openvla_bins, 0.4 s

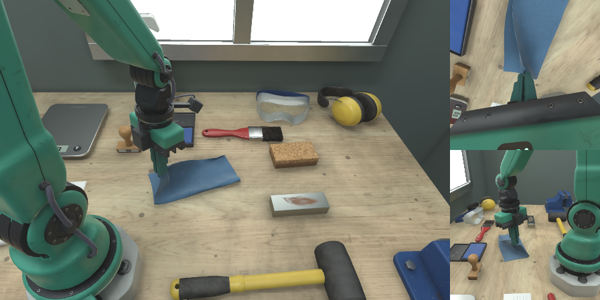R -139 38 592, -8 78 62, 74 46 -49, 2. Camera 514, 3 -71 -70

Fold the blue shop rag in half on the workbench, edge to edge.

114 137 152 133 127 124 10
